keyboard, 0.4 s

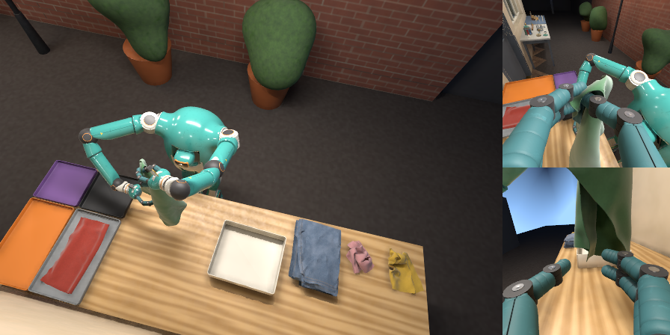R -465 1453 595, 94 -3 -33, -33 -1 -94, 39, tips 0 -29 146, 12 28 147, -12 27 147. L -382 998 523, -76 39 52, 56 0 83, 0, tips 0 0 144, 12 -7 149, -12 -15 143. Base. Camera 2483, 5 87 48, 100 -5 0

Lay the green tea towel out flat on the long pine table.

R> d18 s8 e1
